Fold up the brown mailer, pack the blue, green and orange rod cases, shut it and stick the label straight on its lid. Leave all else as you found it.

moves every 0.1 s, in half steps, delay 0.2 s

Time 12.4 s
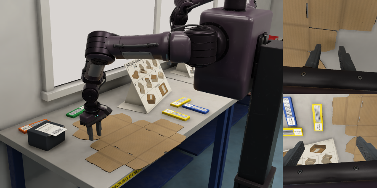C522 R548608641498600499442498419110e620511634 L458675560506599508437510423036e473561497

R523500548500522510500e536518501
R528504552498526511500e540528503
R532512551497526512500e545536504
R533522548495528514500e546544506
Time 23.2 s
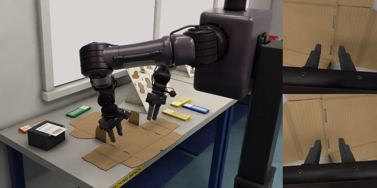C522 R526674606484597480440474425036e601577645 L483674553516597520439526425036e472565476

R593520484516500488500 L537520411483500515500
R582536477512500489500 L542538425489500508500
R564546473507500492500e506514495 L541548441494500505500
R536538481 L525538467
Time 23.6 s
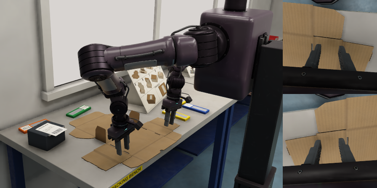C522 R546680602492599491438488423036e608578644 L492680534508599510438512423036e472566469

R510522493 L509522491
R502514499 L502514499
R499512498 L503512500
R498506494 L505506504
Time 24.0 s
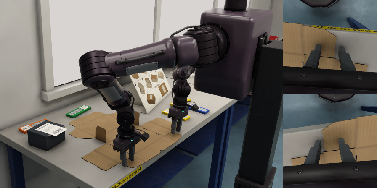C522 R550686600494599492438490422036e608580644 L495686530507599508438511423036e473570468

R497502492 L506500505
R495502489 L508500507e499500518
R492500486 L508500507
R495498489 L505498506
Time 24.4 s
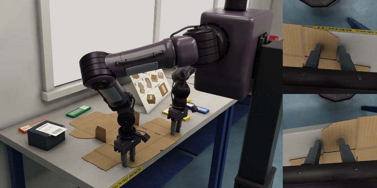C522 R549687599494600493438491422036e607581643 L496687531506600508438510423036e473570470

R496494491500500500500 L504494502500500500500
R495480489505498496500 L505480504495500504500
R493466488510498493500 L509466509491500509500
R489460485511500492500 L513458515488500511500
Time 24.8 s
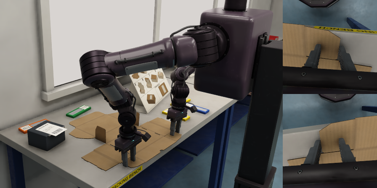C522 R549686598496600495438494422037e604582643 L496686531504600505438507422037e473570472

R488460484508500494500 L515460517490500507500
R496478495494500505500 L504480505505500494500
R510502510479500518500 L492504489521500482500
R515528514472500523500 L490528480529500479500
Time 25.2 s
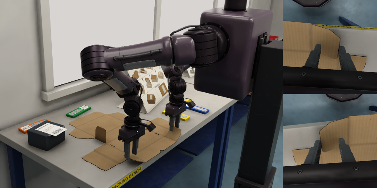C522 R548679597500600499438499422036e600581643 L497679533501600500438501422036e472567476

R511542512474500522500 L494542485529500479500e515514432
R500530500483500515500 L500530497518500487500e508512474
R490506490 L507506512e500504500
R488484487 L509484516e496492508
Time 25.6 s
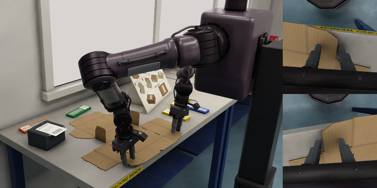C522 R549686598486597481440476424036e615579644 L496685531515597518439524424036e474569462

R491466487 L509466513502500499500
R485454479 L519454519
R478450469e480490507 L526452526
R471454460 L533456535
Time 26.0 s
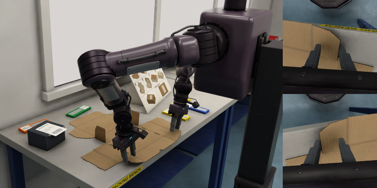C522 R548680597486597482439477424037e614577644 L497679533514597518439523424037e474567462

R468464456497500502500 L534464540502500499500
R466474453492500506500 L537472544506500495500
R466482453488500511500 L537482544513500491500
R466494453487500512500 L539496543516500488500e501512514
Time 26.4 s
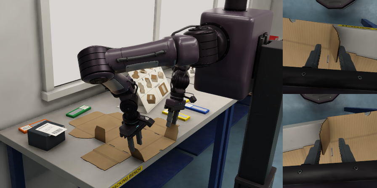C522 R539671586483596478440472425036e608578645 L506671543517596522440528425036e473566467

R469508454485500511500 L537508540515500487500
R471520460484500512500 L533520538515500487500
R474530464485500513500 L528530534516500488500
R480536473487500512500 L522534526515500489500
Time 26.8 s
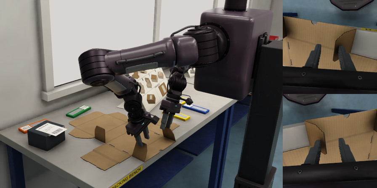C522 R533673578475592468443460429036e606582643 L512673552526592531443540429036e473570470

R486536478487500512500e499518491 L517536517515500489500
R493532488488500511500 L513532511511500492500
R497524492490500507500 L508524504508500494500
R500512497 L504512502
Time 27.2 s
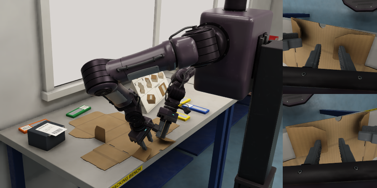C522 R529681573468586460447448433036e606587641 L516681556532586540446551433036e475577470

R500506497 L502506499502498499500
hold
hold
R495466514503500498524 L484466499497500502524e492474499
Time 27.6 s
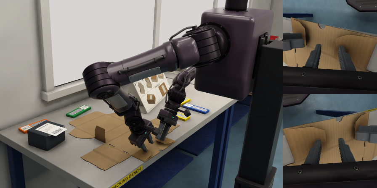C522 R529682573466584458448446434035e606587641 L516682557533584542447554434036e476578469

R492432536508500494500 L462430498494500505500e485450493
R490440567513500491500 L431440494488500511500e486448498
R494472591517500485500 L408474483482500513500e490462510
R508494603518500484500 L400494469481500514500e492470513
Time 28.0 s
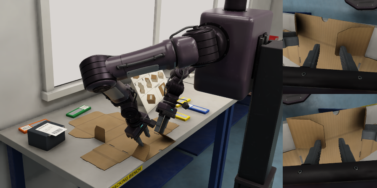C522 R527672581470588463445452431036e607581643 L507672556529588537445547431056e473570468

R524508601518500484500 L404508454480500517500e495476506
R542516598521500485500 L412514438480500517500e497480500
R553518593521500485500 L420516427480502517500e498482497
R556518593521500485500 L420518425480502517500e499488496
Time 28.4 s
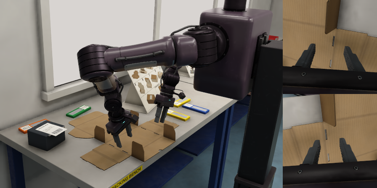C522 R532674604481595476441470426054e608575645 L486673547519595524441530425060e472564468

R549522591521500485500 L419522430481500514500e498492504
R526536583516502488500 L423538455485500511500
R501550566509502491500 L433552482489500508500
R496540538504500495500 L460542497
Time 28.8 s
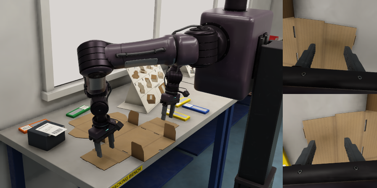C522 R541680624491599490438487423059e610574646 L468679533509599510437514423060e472563469

R498522511 L490522500
R502512496 L503512498
R504510492 L506508498
R499506491 L507506502501500502500
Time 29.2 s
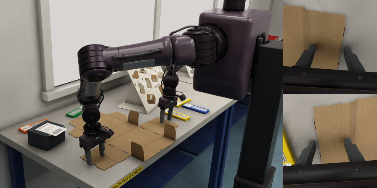C522 R540686630494599491437489423059e607576645 L463686533507599508437510423060e472566473

R493502490 L508502507
R491502487 L508500511
R491502487 L507500510
R491498487501500502500 L506498505500500500500
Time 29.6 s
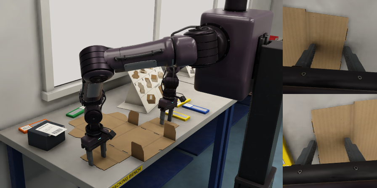C522 R540687628494600492437491423060e606577645 L464687534506600508437510423060e472567474

R491492487502498499500 L505492504497500502500
R491480484511498492500 L509480506488500511500
R491470484521500485500e441500494 L513470511479500518500
R487466482523500481500e426500490 L516468515477502519500
